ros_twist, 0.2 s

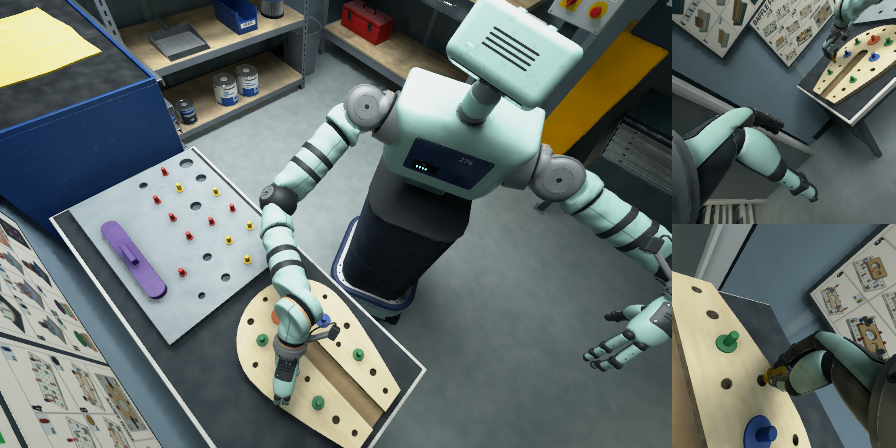R 700 -162 63, 11 1 -99, 99 11 11, 3, tips 13 31 104, 18 50 105, 4 44 105. L 459 306 322, 0 0 -100, -91 42 0, 81, tips 13 10 103, 18 -89 104, 3 -90 105. Base. Camera 743 -134 794, -54 -8 -84, -34 93 13

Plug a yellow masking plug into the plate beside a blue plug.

right_twist: {linear: {x: 0.000, y: 0.007, z: -0.006}, angular: {x: 0.02, y: 0.14, z: 0.00}}
right_gripper: {position: 0.000}
right_thumb: {thumb_x: 0.000, thumb_y: 0.000, thumb_z: 0.000}
right_index: {index_x: 0.000, index_y: 0.000, index_z: 0.000}
right_middle: {middle_x: 0.000, middle_y: 0.000, middle_z: 0.000}
left_twist: {linear: {x: 0.000, y: 0.000, z: 0.000}, angular: {x: 0.00, y: 0.00, z: 0.00}}
left_gripper: {position: 0.081}
left_thumb: {thumb_x: 0.000, thumb_y: 0.000, thumb_z: 0.000}
left_index: {index_x: 0.000, index_y: 0.000, index_z: 0.000}
left_middle: {middle_x: 0.000, middle_y: 0.000, middle_z: 0.000}
cmd_vel: {linear: {x: 0.000, y: 0.000}, angular: {z: 0.00}}
